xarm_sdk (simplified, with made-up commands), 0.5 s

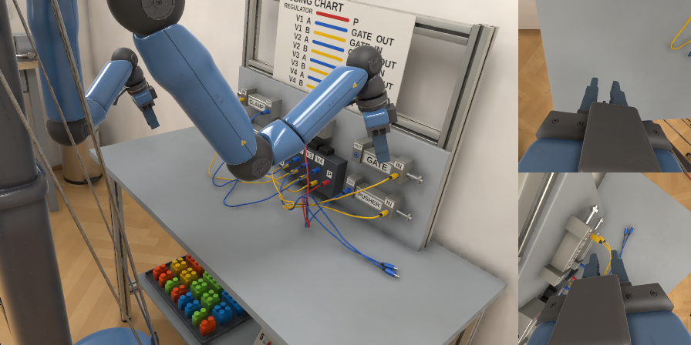R 601 -347 268, 27 -24 -93, -71 -70 -3, 25. L 386 380 128, 34 -7 -94, -19 -98 0, 25. Base. Camera -245 -858 702, 59 65 -48, 77 -64 8
right.set_servo_cartesian([601.2, -346.6, 268.4, -178.5, -21.5, -45.8])
right.set_gripper_position(222)
left.set_servo_cartesian([385.5, 380.3, 128.1, -180.0, -20.3, -11.1])
left.set_gripper_position(231)
base.move(0.0, 0.0, 0.0)

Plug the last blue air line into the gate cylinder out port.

right.set_servo_cartesian([584.1, -443.2, 170.9, -179.6, -20.0, -70.2])
left.set_servo_cartesian([385.5, 380.4, 128.0, -180.0, -20.2, -11.1])
base.move(0.1, 0.0, 0.0)
